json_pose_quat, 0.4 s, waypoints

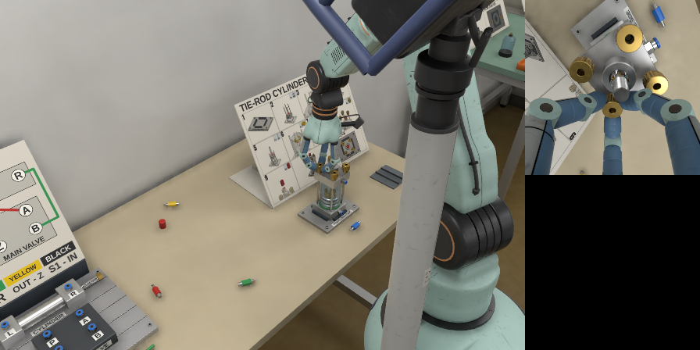R 430 -78 161, 0 0 -100, -55 83 0, 14, tips 0 -15 145, 13 8 145, -13 7 145. Base. Camera -307 653 916, 64 -47 -61, -60 -80 0
{"arm": {"position": [0.430, -0.078, 0.161], "rotation": [0.001, -0.290, 0.957, -0.001], "gripper": 0.014, "thumb": [0.000, -0.015, 0.145], "index": [0.013, 0.008, 0.145], "middle": [-0.013, 0.007, 0.145]}, "base": [0.000, 0.000, 0.000]}

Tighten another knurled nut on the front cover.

{"arm": {"position": [0.430, -0.078, 0.157], "rotation": [-0.001, -0.187, 0.982, 0.002], "gripper": 0.000, "thumb": [0.000, -0.002, 0.138], "index": [-0.005, -0.002, 0.134], "middle": [0.004, -0.003, 0.135]}}
